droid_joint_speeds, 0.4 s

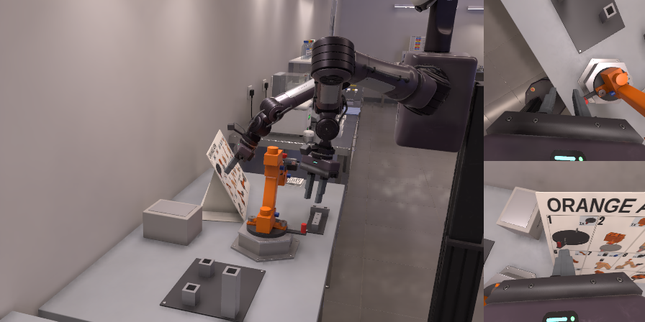R joints 88 8 -123 54 -32 0 -59, 718 -23 996, 50 23 -84, 42 -91 0, 0. L joints 114 46 -131 135 -70 -10 54, 338 225 1043, 9 15 -98, 87 -50 0, 32. Torso joints 879. Base. Camera 98 1473 1525, 34 -90 -29, -93 -36 4

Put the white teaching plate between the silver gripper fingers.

[-0.07, -0.29, 0.05, -0.19, -0.10, -0.05, 0.08, 1.00, 0.00, 0.00, 0.00, 0.00, 0.00, 0.00, 0.00, 0.71, 0.000, 0.000, 0.000, 0.000]
